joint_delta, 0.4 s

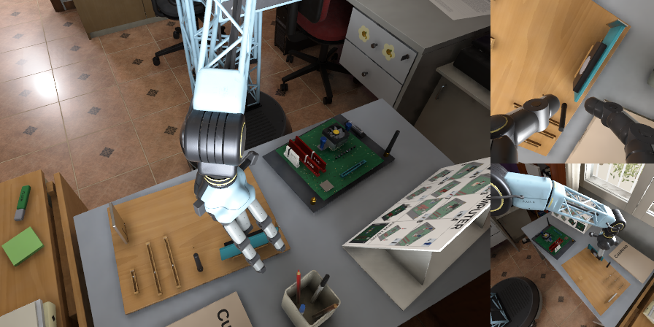R joints 21 58 -13 64 12 60 -55, 820 -398 898, -1 0 -100, 93 36 -1, 30, tips 0 -28 175, 30 125 157, 0 26 178, -30 123 158. Torso joints 503. Camera 1146 -508 1552, -55 27 -79, 45 89 -1

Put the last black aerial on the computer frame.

R566564541377464548324501t500500500i500500500m500500500r500502499
